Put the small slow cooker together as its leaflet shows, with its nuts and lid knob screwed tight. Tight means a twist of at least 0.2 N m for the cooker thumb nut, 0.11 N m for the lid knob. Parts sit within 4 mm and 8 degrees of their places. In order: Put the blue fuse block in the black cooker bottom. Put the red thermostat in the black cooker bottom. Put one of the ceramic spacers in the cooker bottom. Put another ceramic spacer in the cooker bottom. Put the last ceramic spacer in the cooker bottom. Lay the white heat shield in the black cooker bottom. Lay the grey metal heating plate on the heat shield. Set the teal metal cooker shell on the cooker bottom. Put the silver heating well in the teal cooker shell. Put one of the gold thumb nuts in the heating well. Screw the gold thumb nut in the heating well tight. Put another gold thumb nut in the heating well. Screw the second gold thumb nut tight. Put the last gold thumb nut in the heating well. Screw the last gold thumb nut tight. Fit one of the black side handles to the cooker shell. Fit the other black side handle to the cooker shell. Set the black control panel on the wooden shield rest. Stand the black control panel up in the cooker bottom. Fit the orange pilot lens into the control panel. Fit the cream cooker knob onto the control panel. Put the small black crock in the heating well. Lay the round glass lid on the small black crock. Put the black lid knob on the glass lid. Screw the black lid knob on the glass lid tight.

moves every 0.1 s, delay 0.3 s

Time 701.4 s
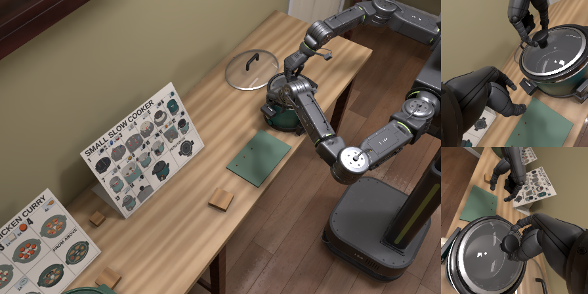C553 R559799555500600501409500458017t505518605i521558605m505537558r491535552l482534546e644759605 L543802522500600500549500413022t513485605i513437605m505464562r492466555l482467550e588772436

Rt503500500i497501500
Rt501497500i498504500
Rt499496500i499504500
Rt494498500i505503500
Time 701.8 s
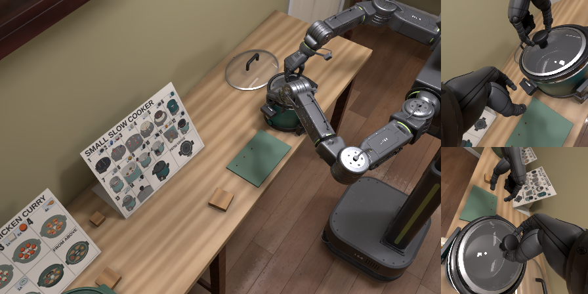C553 R559799555500600501409500458020t514516605i513560605m505537558r491535552l482534546e644759605 L543802522500600500549500413022t513485605i513437605m505464562r492466555l482467550e588772436

Rt487501500i512499500
Rt483506500i517495500
Rt485508499i514493500
Rt495510499i506491499
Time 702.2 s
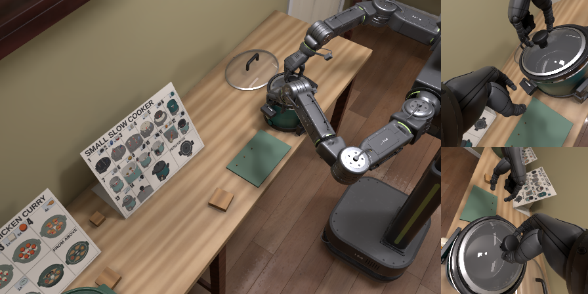C553 R559799555500600501409500458026t511513605i514565605m505537558r491535552l482534546e644759605 L543802522500600500549500413022t513485605i513437605m505464562r492466555l482467550e588772436

Rt505514500i496487498
Rt511516499i491484496
Rt514511500
Rt514511500
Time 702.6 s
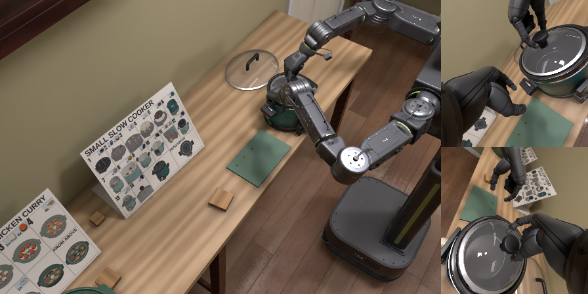C553 R559799555500600501409500458013t495521605i530556605m505537558r491535552l482534546e644759605 L543802522500600500549500413022t513485605i513437605m505464562r492466555l482467550e588772436

Rt514511499i492488496
Rt514512498
Rt514513497i491487495
Rt514515496i492487495
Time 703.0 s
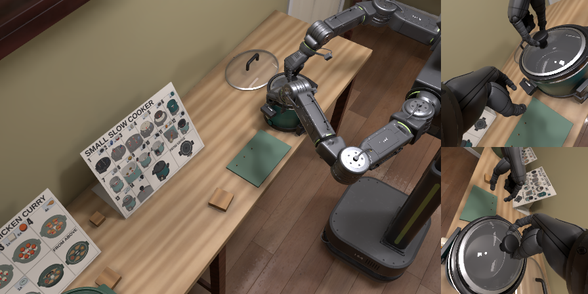C553 R559799555500600501409500458012t499521605i527555605m505537558r491535552l482534546e644759605 L543802522500600500549500413022t513485605i513437605m505464562r492466555l482467550e588772436

Rt514516496i492486495
Rt513518495
hold
Rt504501499i497501500
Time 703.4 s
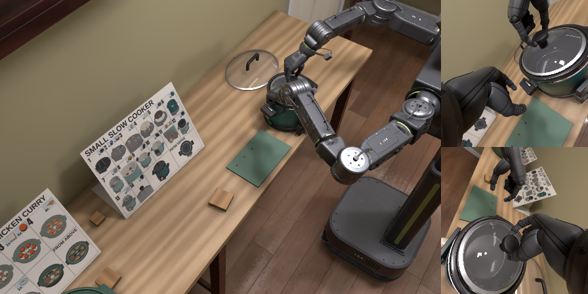C553 R559799555500600501409500458018t506517605i519559605m505537558r491535552l482534546e644759605 L543802522500600500549500413022t513485605i513437605m505464562r492466555l482467550e588772436

Rt502498500i498503500
Rt501496500i498505500
Rt497497500i502503500
Rt490499500i509501500
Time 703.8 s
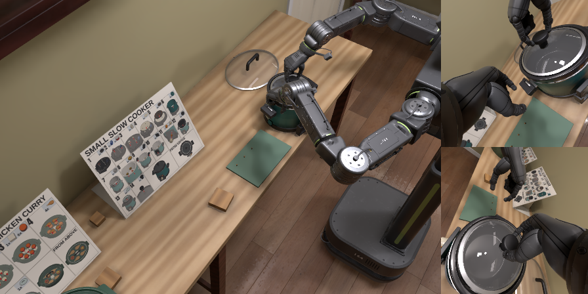C553 R559799555500600501409500458021t513515605i512561605m505537558r491535552l482534546e644759605 L543802522500600500549500413022t513485605i513437605m505464562r492466555l482467550e588772436

Rt484504500i516496500
Rt483508500i516493500
Rt490509499i509491499
Rt501513500i500488499
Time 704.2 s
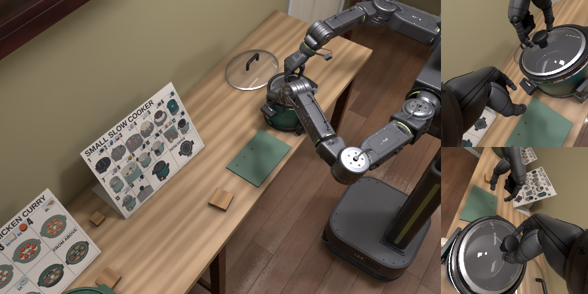C553 R559799555500600501409500458026t507512605i517565605m505537558r491535552l482534546e644759605 L543802522500600500549500413022t513485605i513437605m505464562r492466555l482467550e588772436

Rt510516500i493485497
Rt512516499i491485496
Rt514511500i492488496
Rt514511499
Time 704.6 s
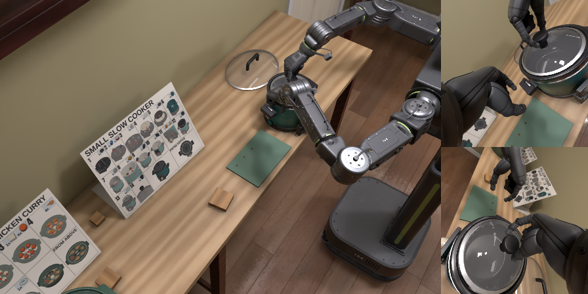C553 R559799555500600501409500458011t496522605i529554605m505537558r491535552l482534546e644759605 L543802522500600500549500413022t513485605i513437605m505464562r492466555l482467550e588772436

Rt515511498i492488495
Rt515513497i492488495
Rt515514497i492487495
Rt514516496i492486495
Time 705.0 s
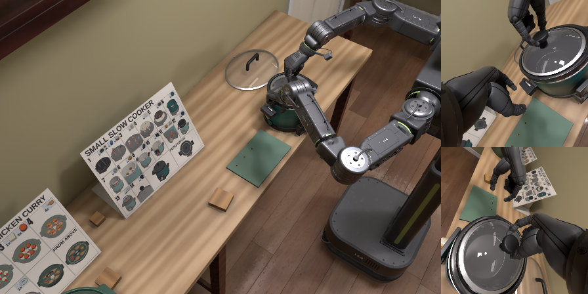C553 R559799555500600501409500458013t499521605i526555605m505537558r491535552l482534546e644759605 L543802522500600500549500413022t513485605i513437605m505464562r492466555l482467550e588772436

Rt513517495i493485495
Rt512518495
Ri498484496
Rt503499500i498502500
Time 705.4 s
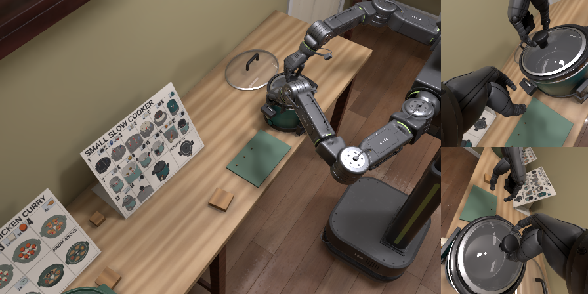C553 R559799555500600501409500458019t508517605i518559605m505537558r491535552l482534546e644759605 L543802522500600500549500413022t513485605i513437605m505464562r492466555l482467550e588772436

Rt501496500i499505500
Rt498496500
Rt492498500i506502500
Rt485502500i513498500
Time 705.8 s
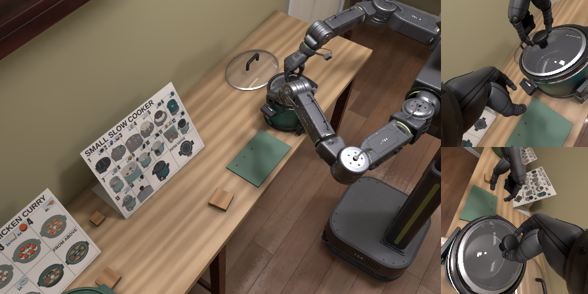C553 R559799555500600501409500458022t514515605i512562605m505537558r491535552l482534546e644759605 L543802522500600500549500413022t513485605i513437605m505464562r492466555l482467550e588772436

Rt483507500i517494500
Rt488509499i513492500
Rt497511500i504490499
Rt507514500i495486498
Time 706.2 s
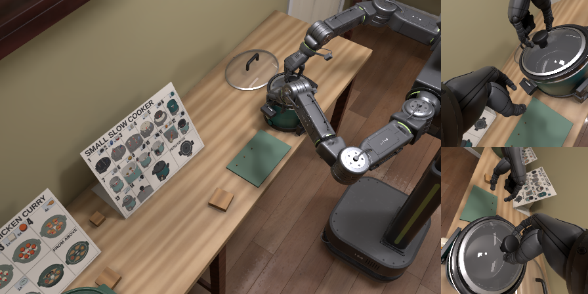C553 R559799555500600501409500458024t503513605i521563605m505537558r491535552l482534546e644759605 L543802522500600500549500413022t513485605i513437605m505464562r492466555l482467550e588772436

Rt511517499i491484496
Rt514512500i492488496
hold
Rt515511499i492488496
